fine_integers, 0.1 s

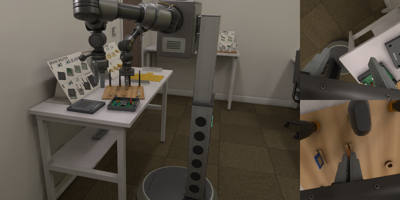R 469 -280 45, 0 0 -100, -94 -34 0, 3. L 371 349 238, 1 0 -100, 70 -71 0, 80. Base. Camera -197 1456 596, 25 -91 -34, -96 -28 2
46914,-28017,4464,-25676,18060,-4,324,37098,34900,23767,-29042,-11956,-100,7989,0,0,0

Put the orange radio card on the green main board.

46206,-24191,7449,-25476,18425,-25,0,37046,34932,23779,-29049,-11958,-109,7989,1,0,2
